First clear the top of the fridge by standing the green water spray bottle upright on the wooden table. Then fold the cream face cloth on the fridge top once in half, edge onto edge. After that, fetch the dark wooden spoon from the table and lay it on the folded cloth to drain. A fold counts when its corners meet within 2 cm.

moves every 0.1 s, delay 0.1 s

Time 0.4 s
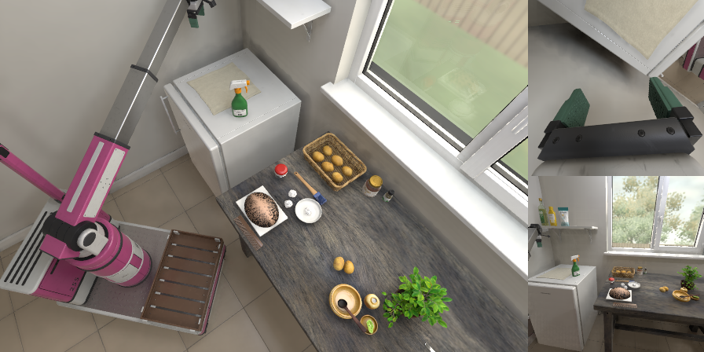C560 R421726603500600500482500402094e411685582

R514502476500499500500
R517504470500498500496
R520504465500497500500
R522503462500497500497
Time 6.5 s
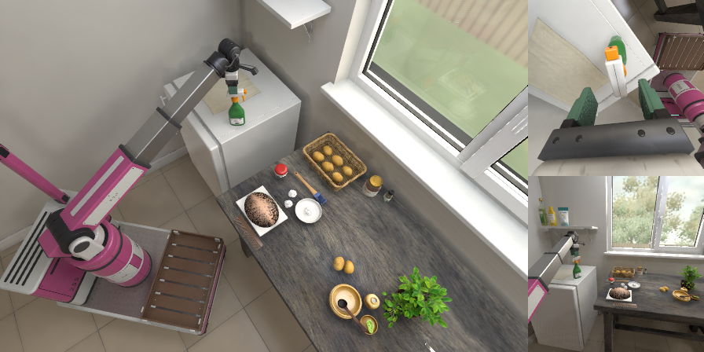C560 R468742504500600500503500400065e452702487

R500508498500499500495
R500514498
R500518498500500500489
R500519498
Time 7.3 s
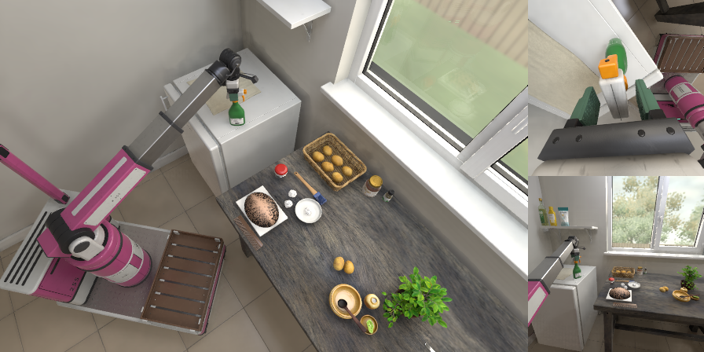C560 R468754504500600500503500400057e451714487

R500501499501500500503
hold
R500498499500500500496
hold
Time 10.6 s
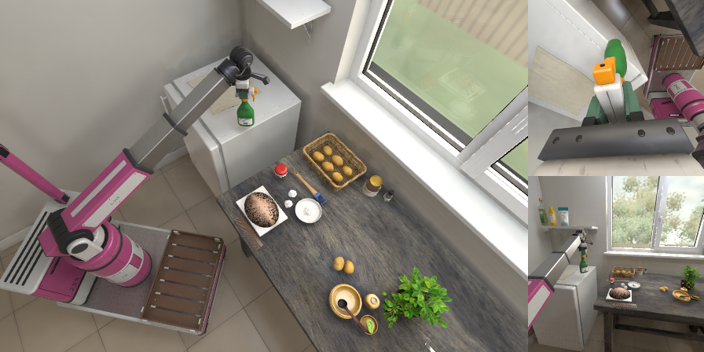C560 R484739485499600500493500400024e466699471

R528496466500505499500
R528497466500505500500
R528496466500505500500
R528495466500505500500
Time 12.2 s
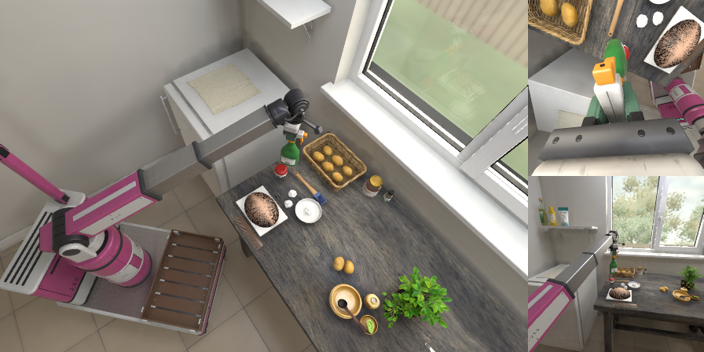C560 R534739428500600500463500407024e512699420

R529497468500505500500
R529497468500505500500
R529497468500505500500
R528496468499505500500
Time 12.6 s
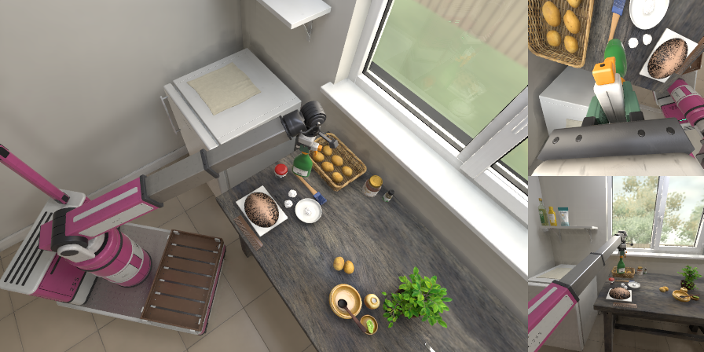C560 R545739416500600501457500410024e521699411

R529496466500505500500
R529497466500504500500
R530498466500505500500
R529499468500505500500
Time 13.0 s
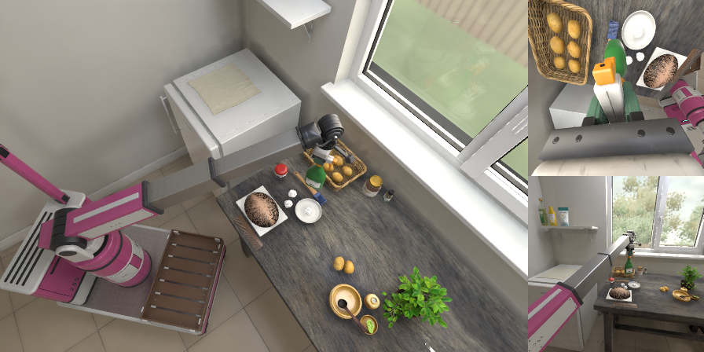C560 R560739400500600500450500414024e537698395

R529500468500505500500
R528500469500505500500
R528502468500505500500
R528505468500505500500
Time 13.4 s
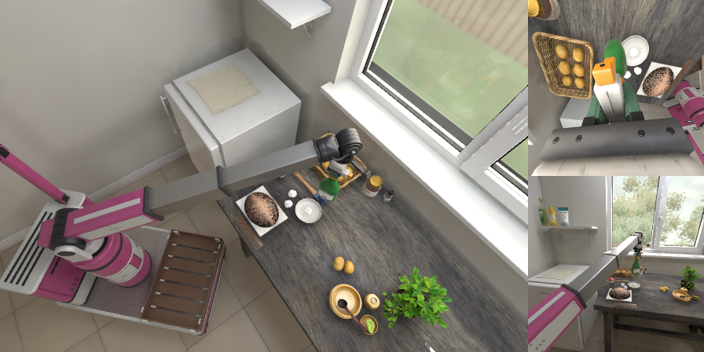C560 R571740388499600500444500417024e546699386

R527508468500505500500
R525509470500504499500
R522512473500504499500
R519515476500504500500
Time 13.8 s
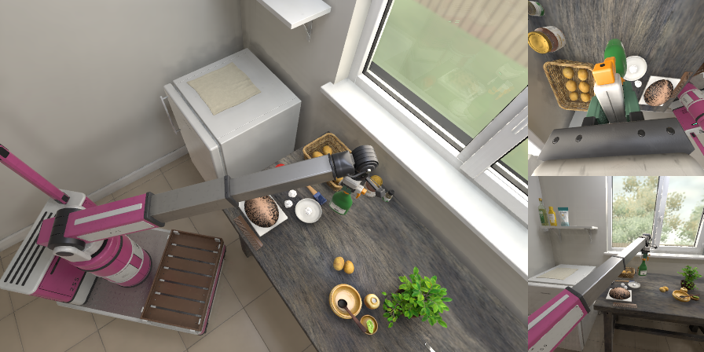C560 R583745375500600500439500421024e558703374

R515516481
R512517485500502500500
R508518490
R505517494
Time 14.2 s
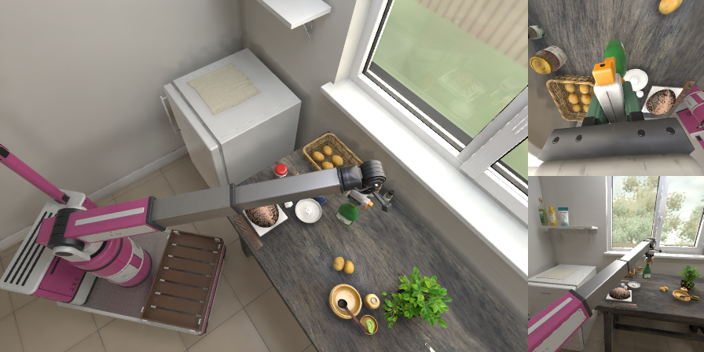C560 R589754367500600500435500424024e564710366

R502513497
R501509498
R500506498
R500503499
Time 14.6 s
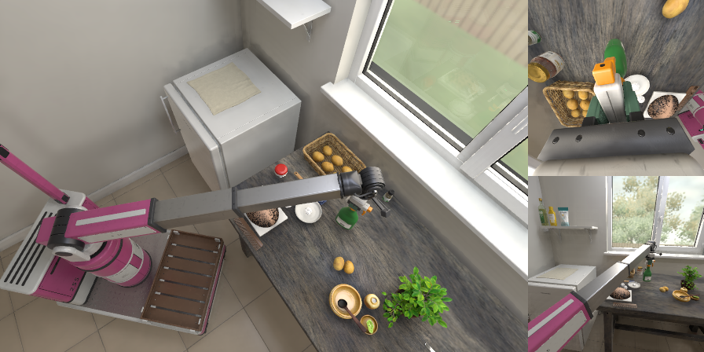C560 R590760366500600500435500424024e566717365

hold
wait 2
R500498499
R499500499
R499503499
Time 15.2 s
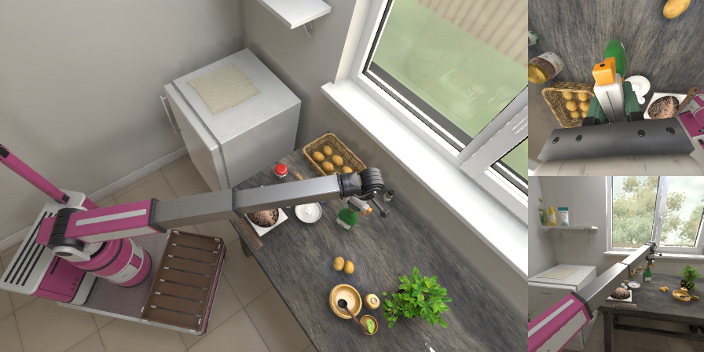C560 R590761366500600500435500424024e566719364

R499504500
R499504500
R499504500
R499505499
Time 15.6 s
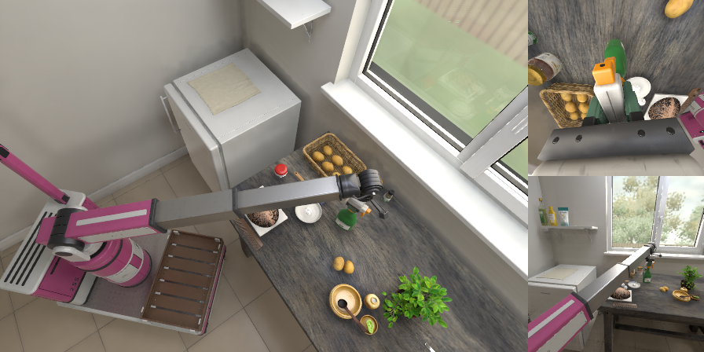C560 R590764366500600500435500424024e565722365

R500505500
R500503500
R500501499
R500499499
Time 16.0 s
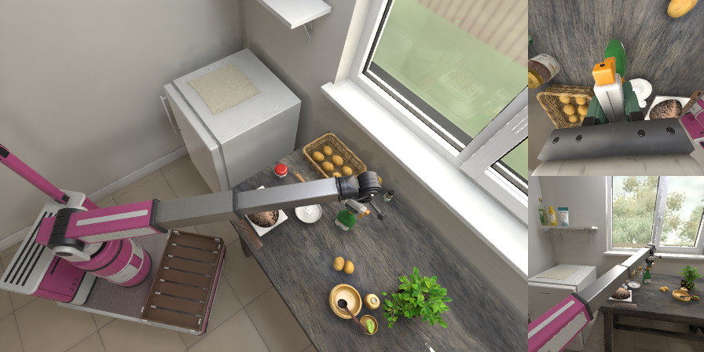C560 R590767366500600500435500424024e565724365

hold
hold
R500499499500501500531
hold
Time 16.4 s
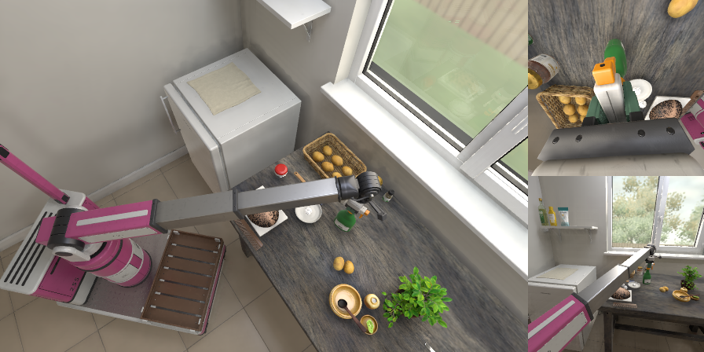C560 R590767366500600500435500424024e565724365

R500499499500500500500
hold
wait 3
R500497500
R500495500
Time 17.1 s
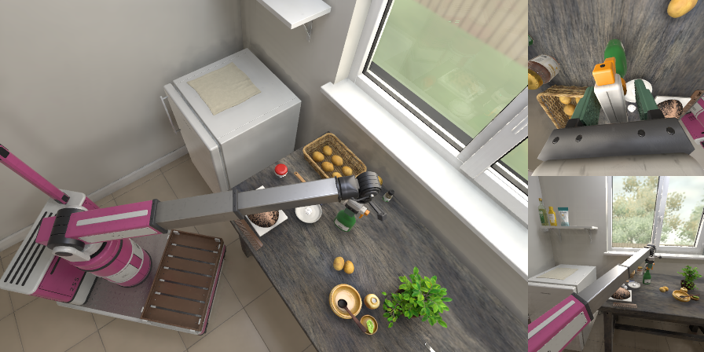C560 R590767366500600500435500424055e565724365

R499490500
R499486499
R499481499
R499477500
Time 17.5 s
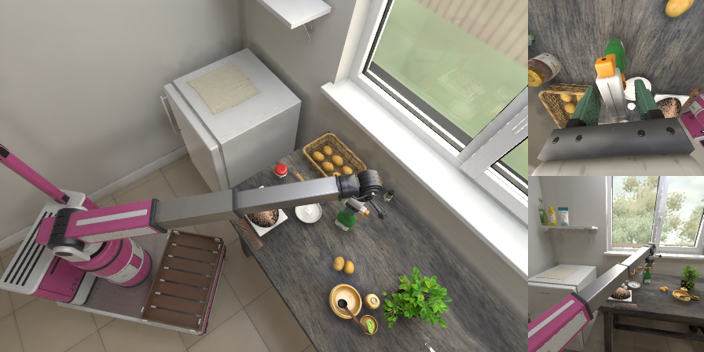C560 R589763366500600500435500424055e565719365

R497474505
R495473511
R490477520500501500500
R484484529500501500503
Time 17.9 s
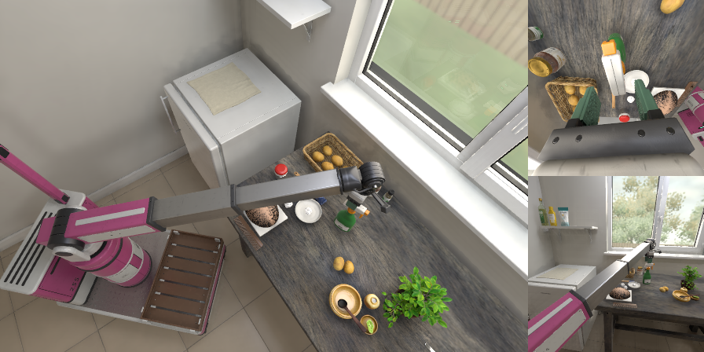C560 R588752370500600500435500424055e563709370

R479493536500501500500
R477498541500502500500
R476499543500502500495
R477499543
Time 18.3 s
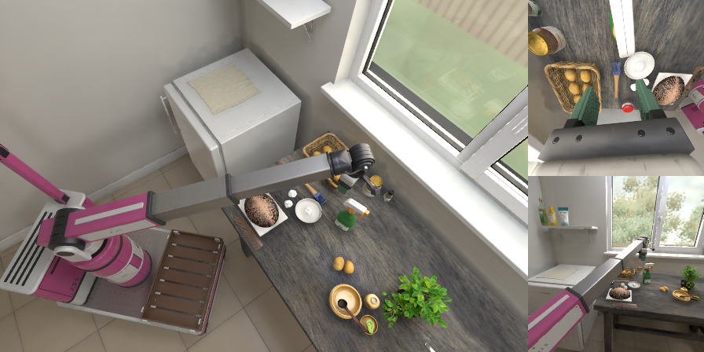C560 R580750384500600500433500426058e556708381

R477500542500501500500
R477501543501501500496
R476502542501501500500
R475502542500502500500
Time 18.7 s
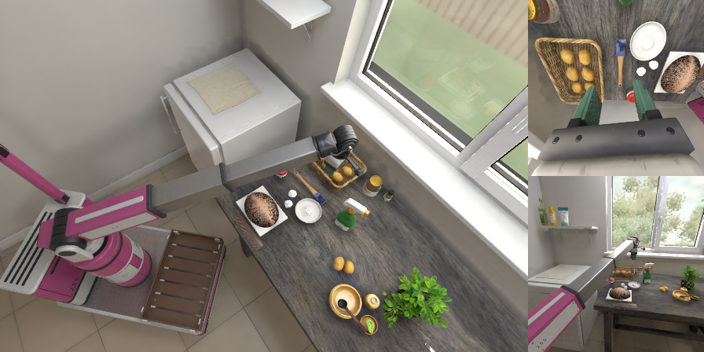C560 R569750406500600500432500427051e544709403

R475502542
R476502541500502500500
R477501542
R477501543501501501503
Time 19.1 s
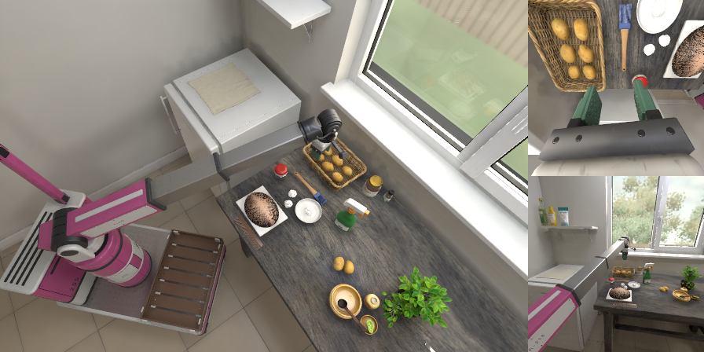C560 R559752422500600499430500429051e536710416

R477502543501502501500
R477503543
R477504541500501500496
R477505540500502500500
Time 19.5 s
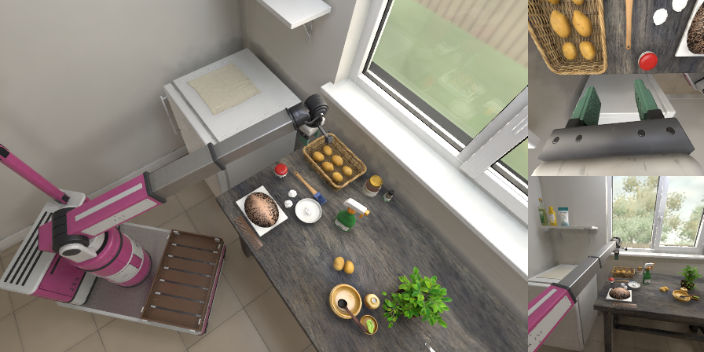C560 R548753444500600500428500430054e525712437

R477505541501502500500
R477505542501502500500
R476504543
R476504544500501500500
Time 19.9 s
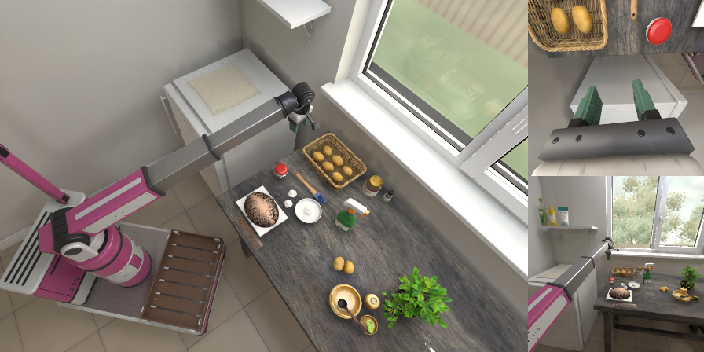C560 R539756460500600500426500432050e517714450

R476504543500502500500
R476505543501502500503
R476506543501502500500
R477508542
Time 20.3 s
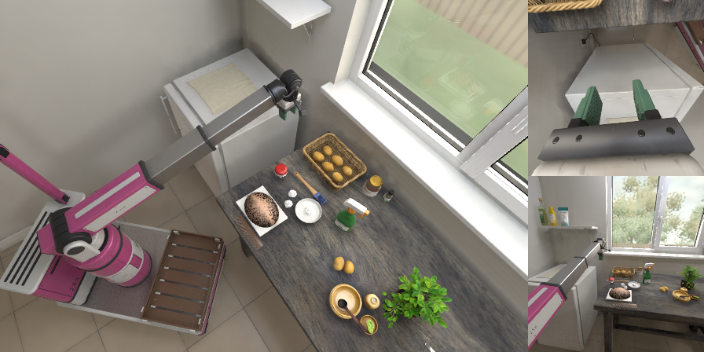C560 R528758480500600500425500434050e508716467

R477508541500502500496
R477508541
R477508541501502500500
R477509540
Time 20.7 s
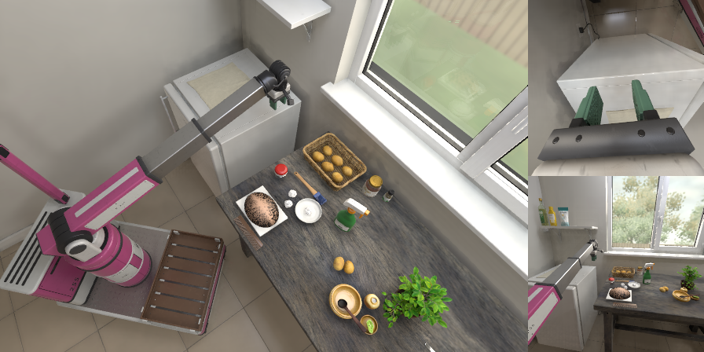C560 R517763501500600500423500436047e496721489

R477509540500501501500
R478509540500502501500
R478509542500502500503
R477510544
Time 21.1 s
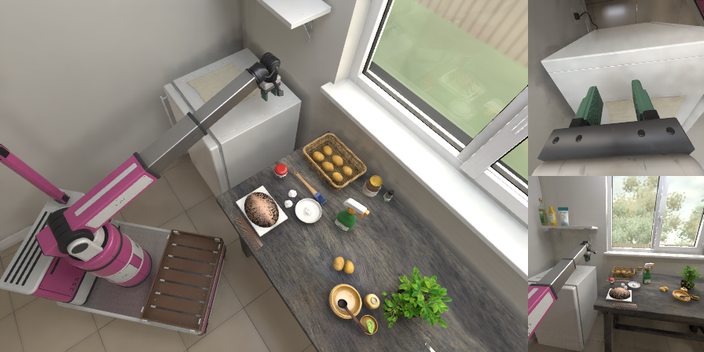C560 R508767517500600500421499438047e490724501

R478511543501501500500
R478511542501502500495
R476511542
R476512541500501500500
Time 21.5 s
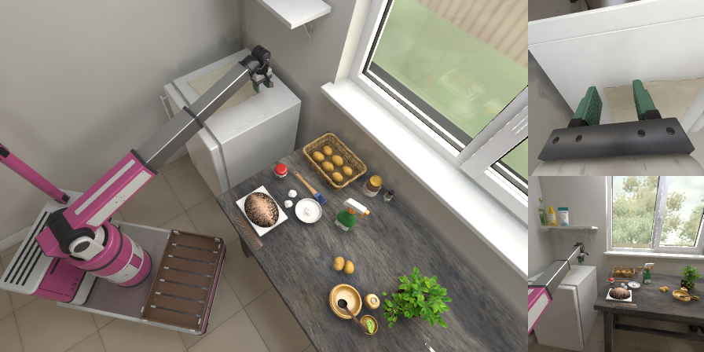C560 R497773539500600500420500440045e478730523

R478513540500502500500
R479513540
R479513540501501500500
R478514539501501500500
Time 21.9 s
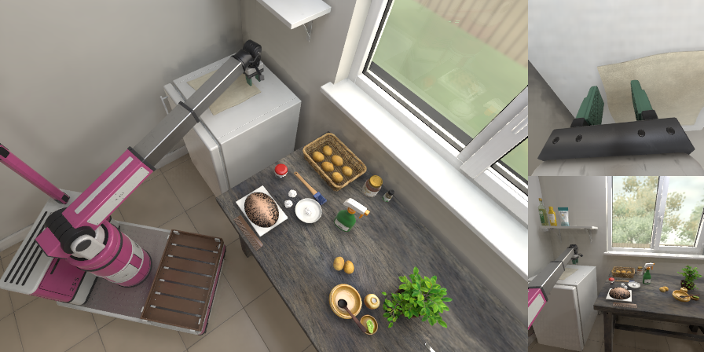C560 R487779557500600499419500442045e470736540

R480515535500501501503
R481516532500501501500
R485517528501501500495
R487517525
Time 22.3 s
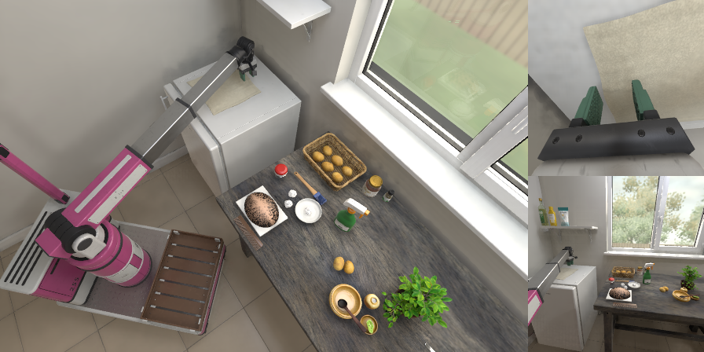C560 R478787573500600500418500443048e463743554

R491515520
R492512516
R493508513
R494505510500501500500
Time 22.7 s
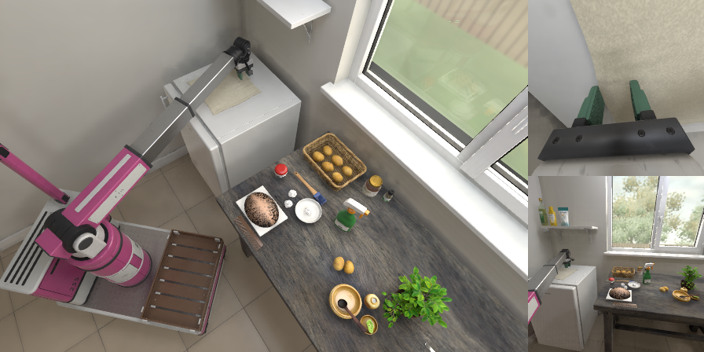C560 R474794582500600500417500444042e459748561

R496503506
R498502503
R500500501
R500499500
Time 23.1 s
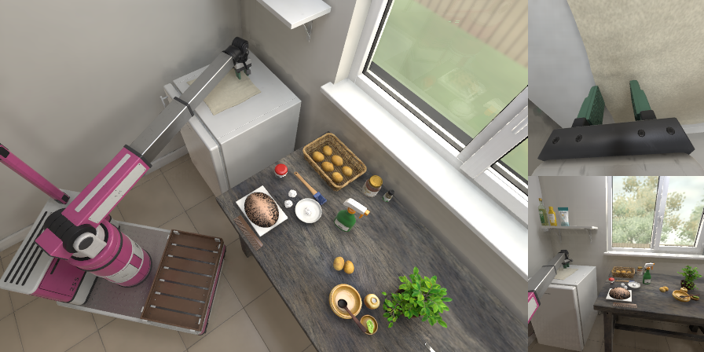C560 R473796584500600500417500444042e458750564

hold
hold
R501499499
R501500499
R500502499
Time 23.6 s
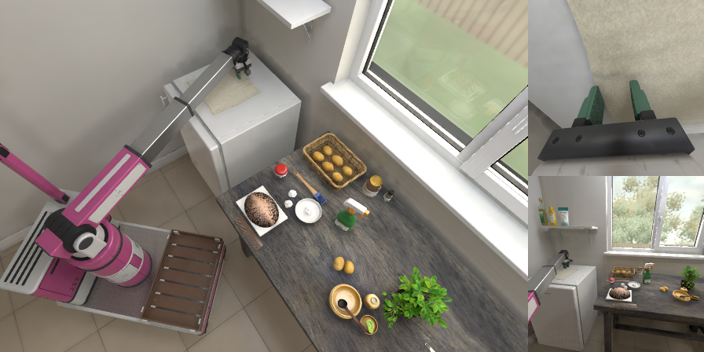C560 R473796585500600500417500444042e458750564

R500503499
R500504499
R500504499
R500504499
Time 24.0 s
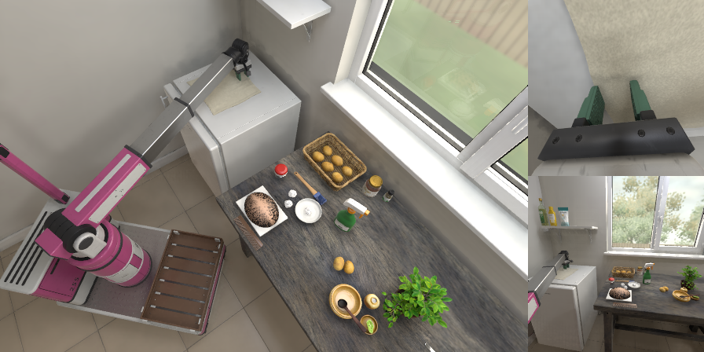C560 R473798585500600500417500444042e458752564

R500504500
R500503500
R500502499
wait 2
R500502499500500500493
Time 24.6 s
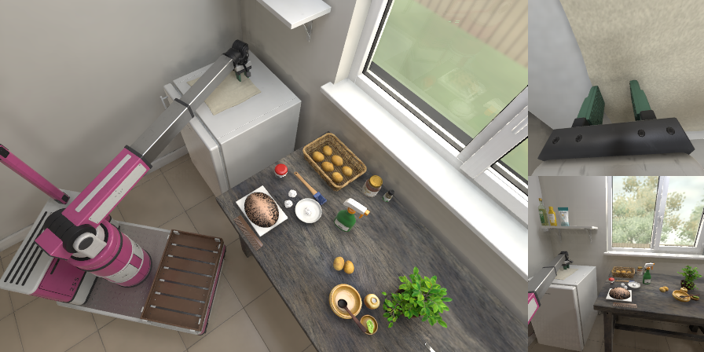C560 R473800585500600500417500444042e458753564

hold
hold
hold
R501502499500500501494
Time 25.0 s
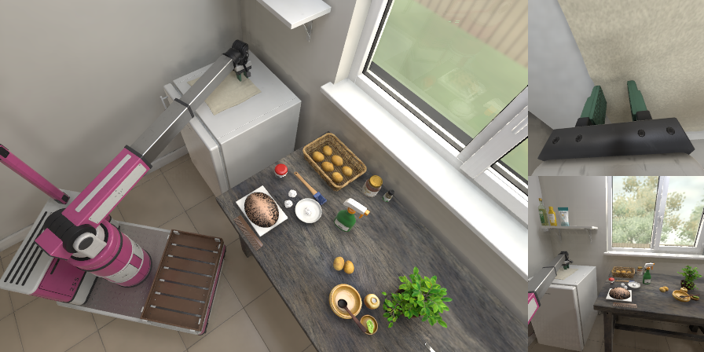C560 R473800585500600500417500444035e458753564

hold
hold
R500502499
R500502499500500500496
hold
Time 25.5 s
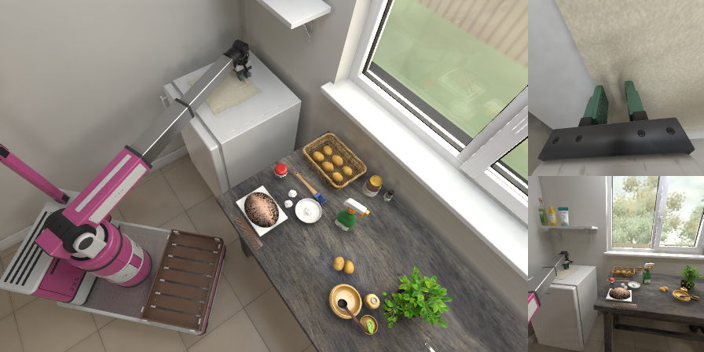C560 R473800585500600500417500444026e459753564

hold
hold
R500502499500500500493
hold
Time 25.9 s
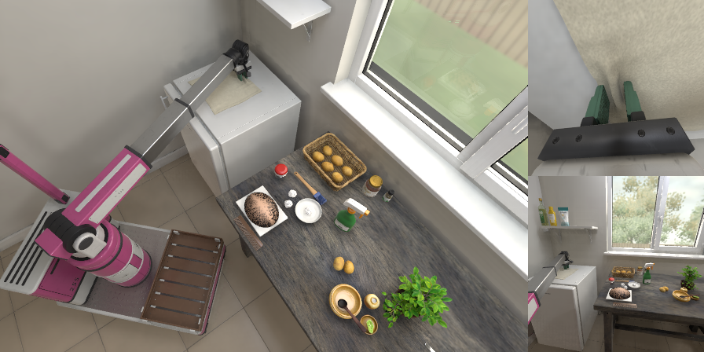C560 R473800585500600500417500444019e459753564

hold
hold
R500502499500500500496
hold
hold
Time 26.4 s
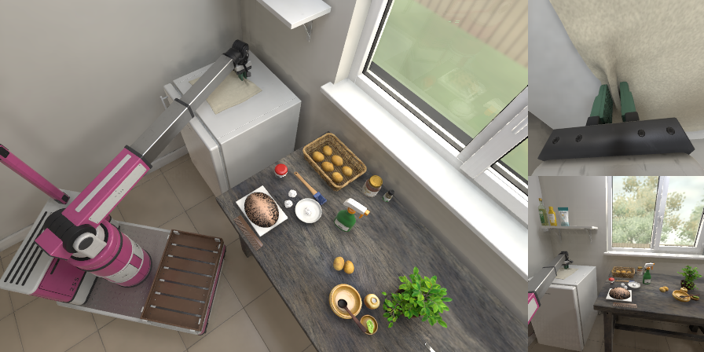C560 R473800585500600500417500444016e458753564

hold
R500502499500500500494
hold
hold
hold
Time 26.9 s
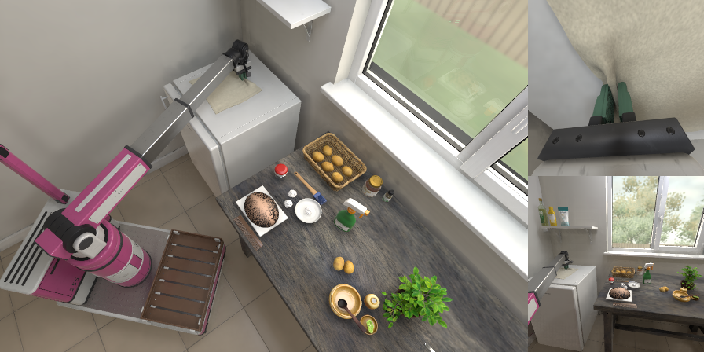C560 R473800585500600500417500444011e458753564

R500502499500500500496
R500502499500500500504
R500502499500500501505
hold
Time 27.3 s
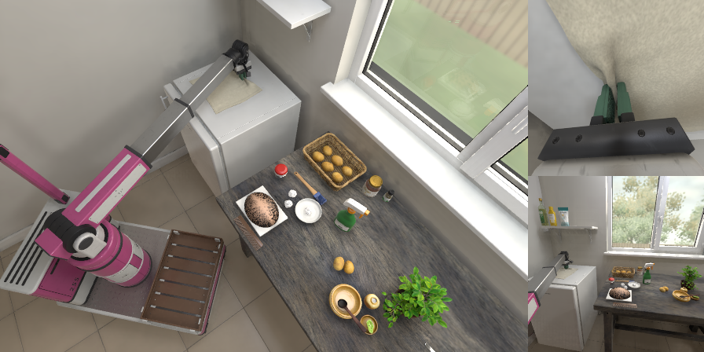C560 R473800585500600500417500444009e458753564

R500502499500500500504
hold
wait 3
R500500499
R500497499
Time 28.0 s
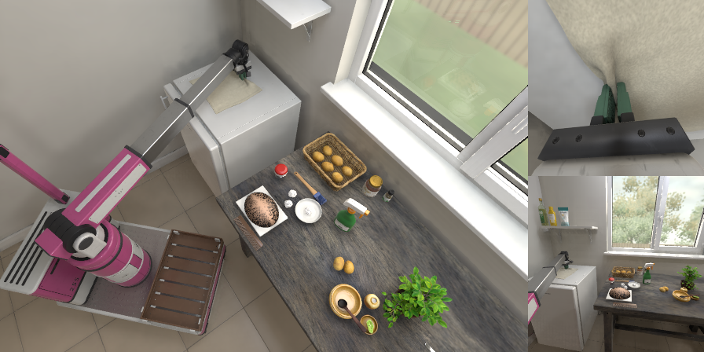C560 R473800585500600500417500444008e458753564

R500494499
R499491498
R498487498
R498484497
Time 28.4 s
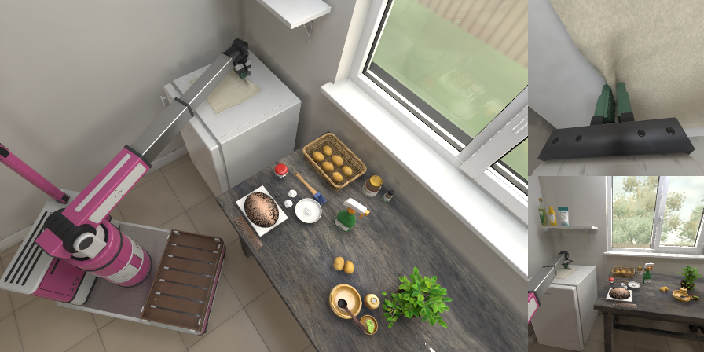C560 R472797584500600500417500444008e458750563

R497483496
R496482496
R495481496
R494482495
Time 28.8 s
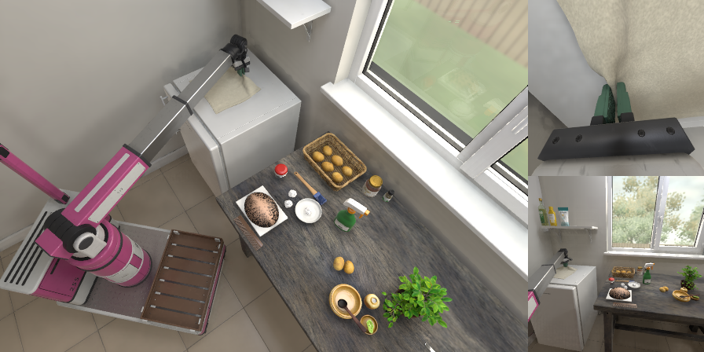C560 R471791583500600500417500444008e457746562

R492484493
R491485493
R491485493
R491486492
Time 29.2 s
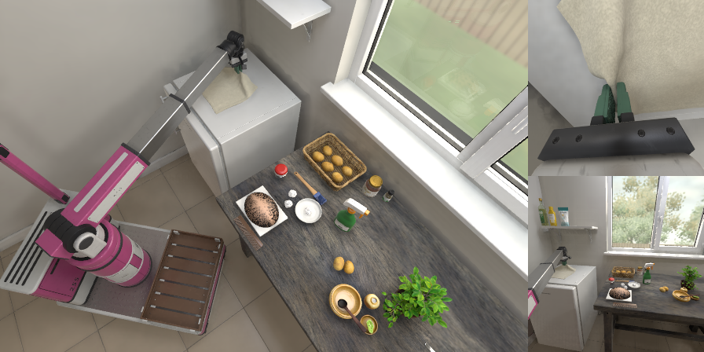C560 R467784580500600500417500444008e453739560

R490486492501500499500
R490487492
R489487492501500498500
R489488492502500497500
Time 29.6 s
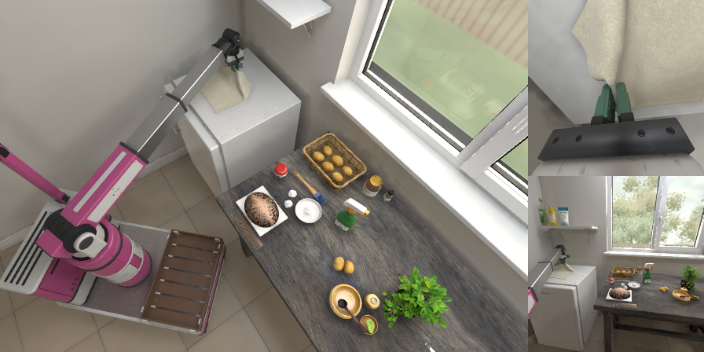C560 R462778577502600501417502444008e447734556

R488489492502500497500
R488490491502500497500
R488491490503500496500
R488492490503500496504
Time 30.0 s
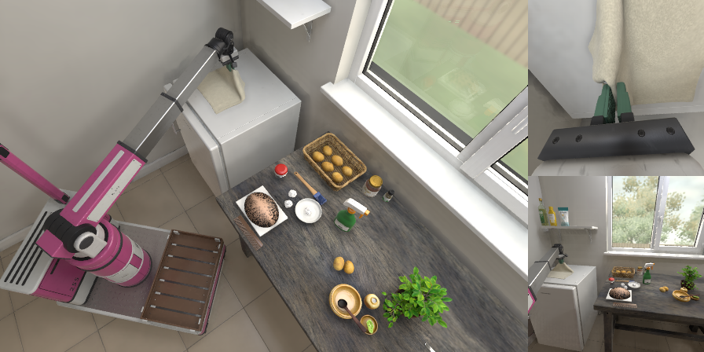C560 R457775574506600504417508444008e442731552

R488494491503500497500
R490495492502500497500
R491496493502500497500
R493497494502500498500
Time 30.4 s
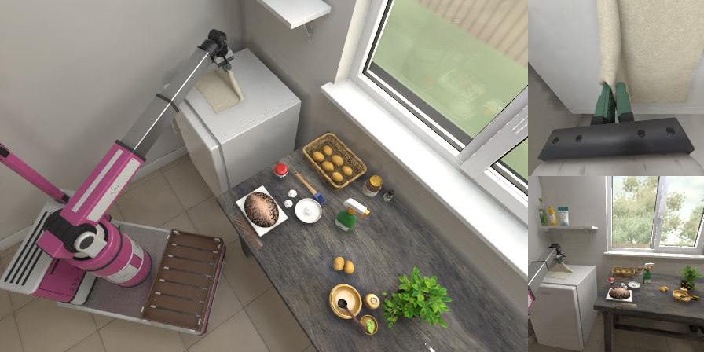C560 R452773571512599508418515445007e433730545

R495498495501500498500
R497498496
R498498498501500499500
R499498498
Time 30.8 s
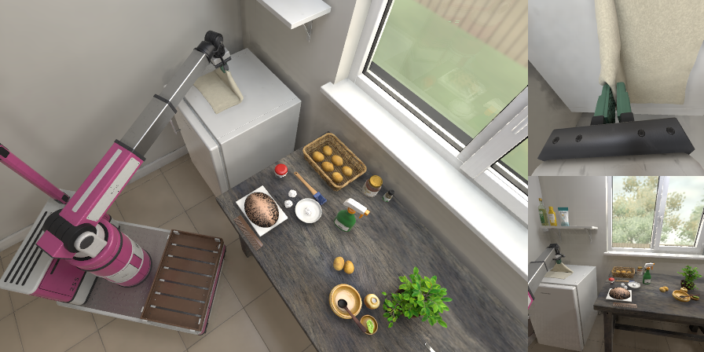C560 R450773569514598510418517445007e430730544

hold
hold
hold
R499498498
R497498497501500498500
